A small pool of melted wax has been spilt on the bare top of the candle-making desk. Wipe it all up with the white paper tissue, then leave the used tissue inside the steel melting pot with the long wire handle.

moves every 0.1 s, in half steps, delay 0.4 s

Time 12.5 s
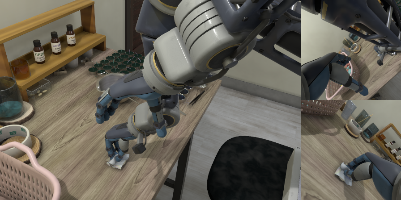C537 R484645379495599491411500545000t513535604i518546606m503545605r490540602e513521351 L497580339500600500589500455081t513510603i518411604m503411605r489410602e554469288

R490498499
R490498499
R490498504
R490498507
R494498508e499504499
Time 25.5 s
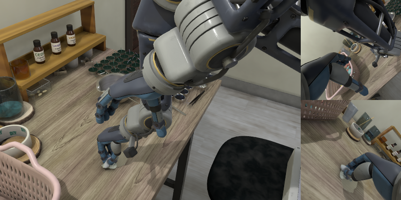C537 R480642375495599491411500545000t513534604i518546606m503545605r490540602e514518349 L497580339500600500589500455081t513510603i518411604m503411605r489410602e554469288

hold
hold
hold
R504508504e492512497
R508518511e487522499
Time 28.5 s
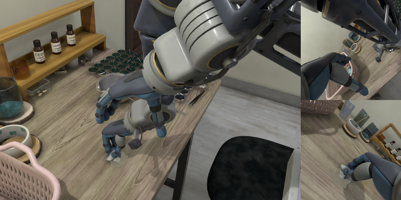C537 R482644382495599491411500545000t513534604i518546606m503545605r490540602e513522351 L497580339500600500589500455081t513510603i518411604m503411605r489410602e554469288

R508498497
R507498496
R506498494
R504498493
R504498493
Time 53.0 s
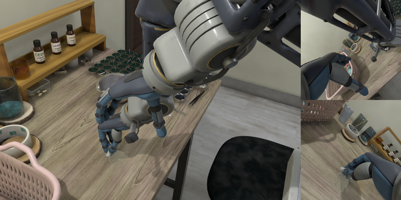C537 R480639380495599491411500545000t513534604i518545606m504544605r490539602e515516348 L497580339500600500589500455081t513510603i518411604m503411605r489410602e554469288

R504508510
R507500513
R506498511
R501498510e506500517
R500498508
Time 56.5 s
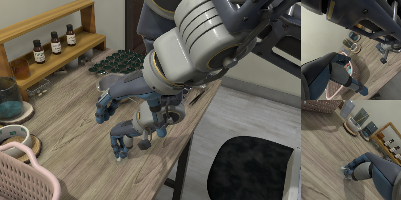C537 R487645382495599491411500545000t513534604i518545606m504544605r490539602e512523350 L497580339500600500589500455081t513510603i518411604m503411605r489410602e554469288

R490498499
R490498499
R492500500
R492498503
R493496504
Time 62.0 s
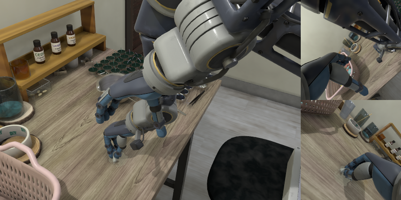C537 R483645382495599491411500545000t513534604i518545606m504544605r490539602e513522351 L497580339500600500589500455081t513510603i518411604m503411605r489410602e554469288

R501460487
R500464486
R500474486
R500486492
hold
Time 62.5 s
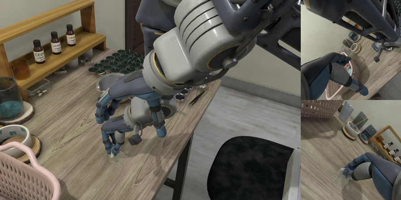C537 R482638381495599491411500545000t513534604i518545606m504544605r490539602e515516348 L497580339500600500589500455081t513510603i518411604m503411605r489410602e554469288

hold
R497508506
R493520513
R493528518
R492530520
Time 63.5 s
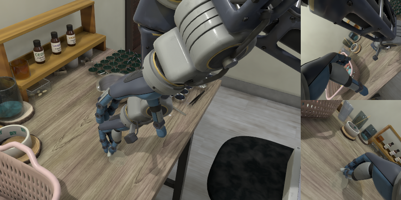C537 R480642383495599491411500545000t513534604i518545606m504544605r490539602e514519349 L497580339500600500589500455081t513510603i518411604m503411605r489410602e554469288

R513500493
R513498493
R514498492
R514500492
R513500493
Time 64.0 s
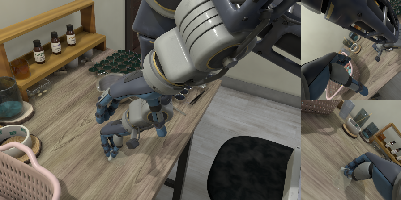C537 R481645383495599491411500545000t513534604i518545606m504544605r490539602e512523351 L497580339500600500589500455081t513510603i518411604m503411605r489410602e554469288

R513500493
R513500493
R514500494
R514500494
R510500496
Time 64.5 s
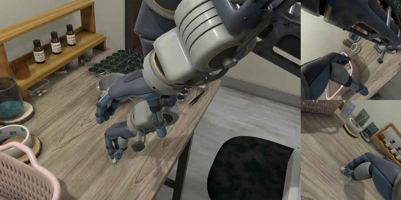C537 R484645381495599491411500545000t513534604i518545606m504544605r490539602e512523350 L497580339500600500589500455081t513510603i518411604m503411605r489410602e554469288

hold
R499500501
R496500504
R493498507
R490498507
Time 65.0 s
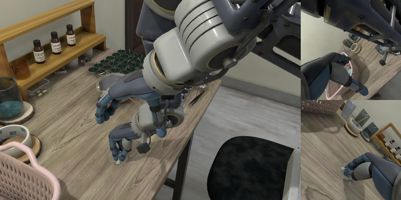C537 R487645380495599491411500545000t513534604i518545606m504544605r490539602e512522349 L497580339500600500589500455081t513510603i518411604m503411605r489410602e554469288

R490498507
R492500508
R490498507
R490498507
R490498507
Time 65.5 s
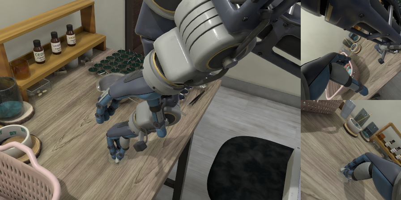C537 R485645382495599491411500545000t513534604i518545606m504544605r490539602e512523350 L497580339500600500589500455081t513510603i518411604m503411605r489410602e554469288

R492498506
R493498504
hold
R506498500
R511498497
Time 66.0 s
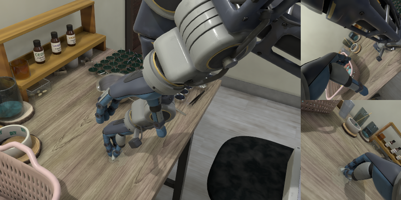C537 R482645384495599491411500545000t513534604i518545606m504544605r490539602e512523351 L497580339500600500589500455081t513510603i518411604m503411605r489410602e554469288

R513498496
R513498493
R513498493
R513498496
R513498496
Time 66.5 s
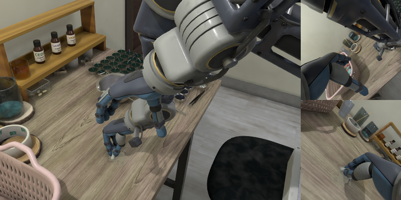C537 R483645384495599491411500545000t513534604i518545606m504544605r490539602e512523351 L497580339500600500589500455081t513510603i518411604m503411605r489410602e554469288

R513498496
R513498496
R513498496
R506498494
R499498496
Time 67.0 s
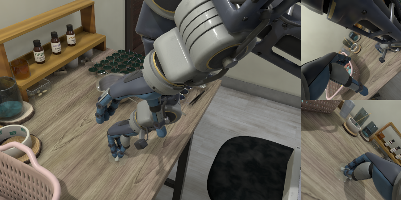C537 R486645383495599491411500545000t513534604i518545606m504544605r490539602e512523351 L497580339500600500589500455081t513510603i518411604m503411605r489410602e554469288

R493498499
R490498499e504498510
R489498497
R489498500
hold
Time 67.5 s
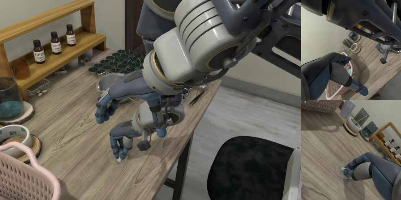C537 R487645382495599491411500545000t513534604i518545606m504544605r490539602e512523350 L497580339500600500589500455081t513510603i518411604m503411605r489410602e554469288

hold
hold
R497498500
R492498500
R489498500
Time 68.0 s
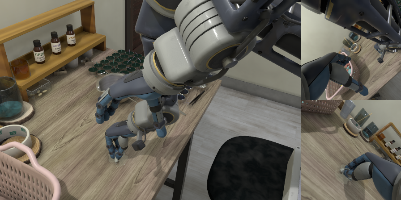C537 R484645382495599491411500545000t513534604i518545606m504544605r490539602e512522351 L497580339500600500589500455081t513510603i518411604m503411605r489410602e554469288

R489498500
R489498500
R489498500
R490498499
R496498496
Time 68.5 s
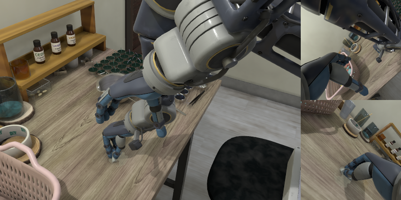C537 R482645382495599491411500545000t513534604i518545606m504544605r490539602e512523351 L497580339500600500589500455081t513510603i518411604m503411605r489410602e554469288

R503498494
R510498493
R513498493e504496507
R513498493e507494513
R513498493
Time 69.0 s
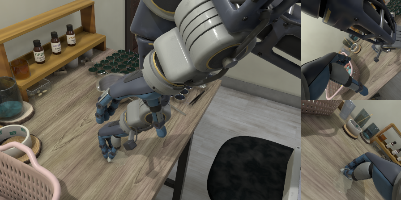C537 R480645382495599491411500545000t513534604i518545606m504544605r490539602e512523350 L497580339500600500589500455081t513510603i518411604m503411605r489410602e554469288

R513500490
R513500490
R513498490
R511498492
R513500493
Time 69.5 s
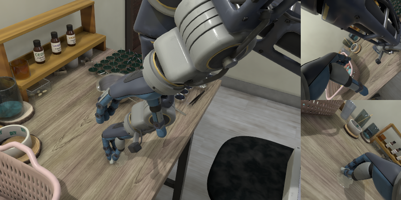C537 R482645380495599491411500545000t513534604i518545606m504544605r490539602e513522351 L497580339500600500589500455081t513510603i518411604m503411605r489410602e554469288

R513500493e503498506
R511500492e506496511
R507500496
hold
R499500504
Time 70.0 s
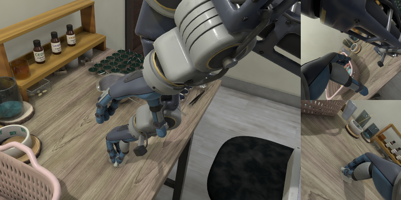C537 R485645378495599491411499545000t513534604i518545606m504544605r490539602e512522349 L497580339500600500589500455081t513510603i518411604m503411605r489410602e554469288

R497498508e496504496
R494498511
R493498510
R493498510
R493498510e497506497
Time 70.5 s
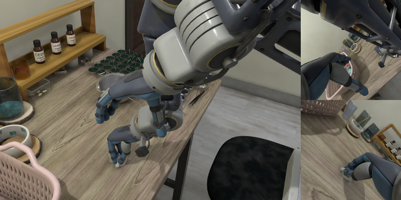C537 R486645378495599491411500545000t513534604i518545606m504543605r490539602e513521351 L497580339500600500589500455081t513510603i518411604m503411605r489410602e554469288

R494498508e497506497
R493498510e500504503
R494498511e500504506
R496498507
R496488499
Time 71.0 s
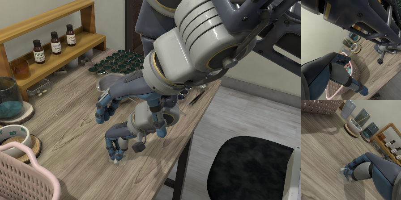C537 R484645381495599491411500545000t513534604i518545606m504543605r490539602e512522351 L497580339500600500589500455081t513510603i518411604m503411605r489410602e554469288

R497478492
R499466487
R499460484
R497462486
R499470487
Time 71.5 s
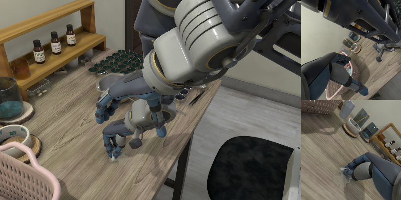C537 R482644382495599491411500545000t513534604i518545606m504544605r490539602e513522351 L497580339500600500589500455081t513510603i518411604m503411605r489410602e554469288

hold
R501494499
hold
hold
R503504503t501509497i499493497
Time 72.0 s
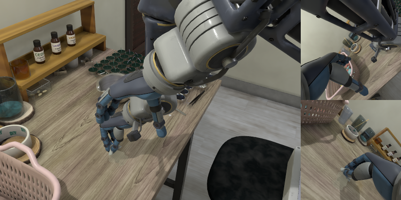C537 R481635379495599491411500545000t513534604i518545606m504544605r490539602e515514347 L497580339500600500589500455081t513510603i518411604m503411605r489410602e554469288

R504512507t501512496i499491497m500497499
R507522513t501512495i499491496
R508528514t501512495
R507528510t501513495m500496498r500499500
R504522504
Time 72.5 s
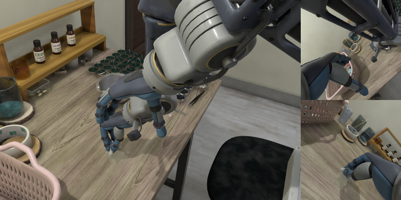C537 R482636380495599491411500545000t513534604i518545606m504544605r490539602e515514347 L497580339500600500589500455081t513510603i518411604m503411605r489410602e554469288

R501518501
R500514500e500512514
Rt501508497i500494498m500499499r500503500e503508514
R503500500t500499499i500500499m500504500r500508500
R501498499t500493500i500505499m500507500r500510500
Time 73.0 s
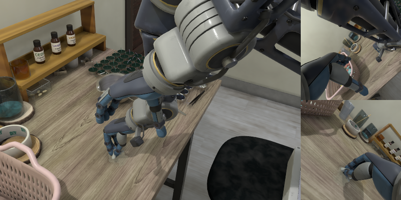C537 R483644382495599491411500545000t513535604i518546606m504544605r490538602e512522350 L497580339500600500589500455081t513510603i518411604m503411605r489410602e554469288

Rt500492500i499506499m500507500
Rt500493501i500506500r500507500
Rt500497501i500502501
R501496499
R501494499
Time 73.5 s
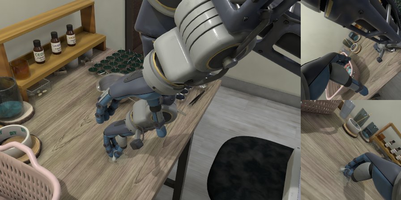C537 R483645382495599491411500545007t513530604i518549605m504550605r490547602e513522351 L497580339500600500589500455081t513510603i518411604m503411605r489410602e554469288

R500492500e500496494
R500490500e497498489
R501492499e497498492
R501494499e500498497
R503496500
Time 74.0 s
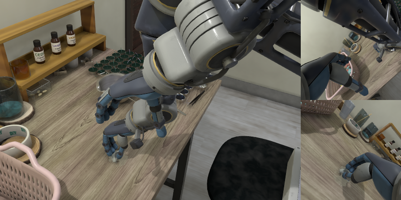C537 R483644383495599491411500545012t513527605i518551606m504552605r490551602e513522351 L497580339500600500589500455081t513510603i518411604m503411605r489410602e554469288

hold
hold
Rt500507500i500494500m500496501r500495500
hold
Rt500507500i500493500m500495500r500495500
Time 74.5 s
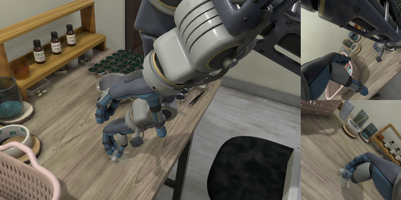C537 R483643382495599491411500545012t513527605i518551606m504552605r490551602e513521349 L497580339500600500589500455081t513510603i518411604m503411605r489410602e554470288

Rt500506500i500493499m500494499r500494500
Rt500506499i500493498m500494499r500495500
Rt500507499i500493498m500495500r500494500
Rt500506499i499497499m500495500r500495500
Rt500504499m500495500
